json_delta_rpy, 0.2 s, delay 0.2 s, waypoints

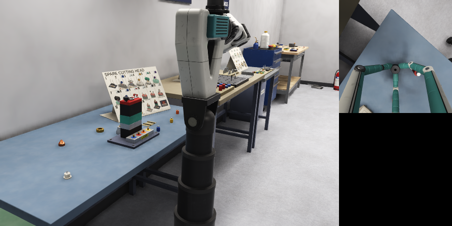R 346 -740 15, 0 0 -100, -14 99 0, 18, tips 0 -16 199, 13 8 199, -13 8 199. Base. Camera -382 926 548, 46 -84 -29, -87 -49 3

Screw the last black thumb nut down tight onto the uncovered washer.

{"arm": {"position": {"x": 7.6, "y": 52.2, "z": 48.0}, "rotation": {"roll": -0.3, "pitch": -0.1, "yaw": 11.7}, "grip": 0.02, "thumb": {"thumb_x": 0.0, "thumb_y": 12.4, "thumb_z": -4.1}, "index": {"index_x": -16.5, "index_y": -10.4, "index_z": -6.8}, "middle": {"middle_x": 17.0, "middle_y": -11.0, "middle_z": -7.0}}, "base": {"forward": 0.7, "left": 0.6, "turn_left": 0.0}}
